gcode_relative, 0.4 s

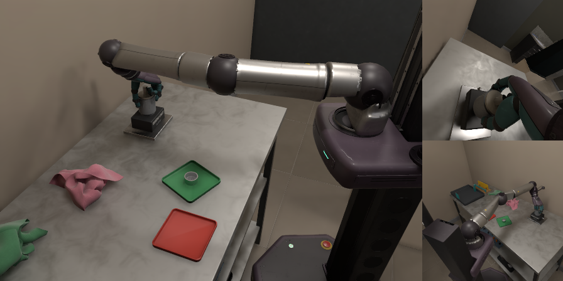R 649 -296 110, 1 1 -100, -72 -70 -1, 55, tips 15 9 124, 24 79 126, 6 79 126, -10 40 66, -21 39 60. Base. Camera 482 784 766, -4 -79 -61, -100 4 2

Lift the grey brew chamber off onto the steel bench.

G91 G1 X-0.2 Y0.3 Z0.6 A-0.2 B0.0 C28.5 S37.4
M100 (thumb) 1.0 22.9 -2.0
M100 (index) -0.9 -6.1 -1.0
M100 (middle) -0.1 -10.0 -2.0
M100 (ring) 0.1 0.0 -2.5
M100 (little) 0.6 0.0 -3.4
